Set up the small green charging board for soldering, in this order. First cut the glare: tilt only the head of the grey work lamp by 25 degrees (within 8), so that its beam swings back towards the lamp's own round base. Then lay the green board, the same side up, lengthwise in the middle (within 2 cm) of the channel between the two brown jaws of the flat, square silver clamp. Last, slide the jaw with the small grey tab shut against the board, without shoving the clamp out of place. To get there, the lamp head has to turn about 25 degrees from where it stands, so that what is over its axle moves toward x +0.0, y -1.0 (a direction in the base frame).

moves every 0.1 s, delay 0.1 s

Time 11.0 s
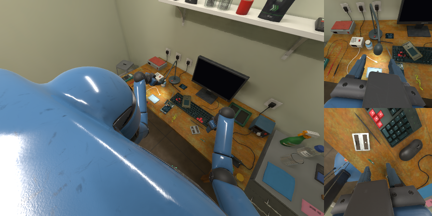C555 R588684329501600503593498536046e563636252 L491645422544563565568524431066e469646314

R492520491498482500500
R492521491498482500494
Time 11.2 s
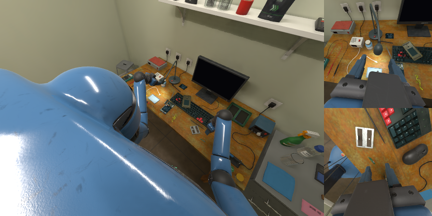C555 R586687328501600502589498546041e563637251 L491645422544563565568524431066e469646314

R493522492499482500500
R494521493499482500495
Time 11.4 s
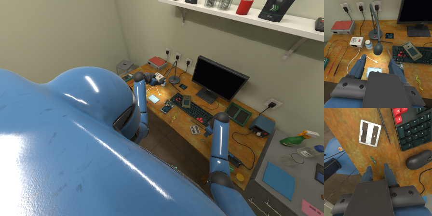C555 R585692326500600501582499558035e562638250 L491645422544563565568524431066e469646314

R494519492499483500500
R494516493500486500500
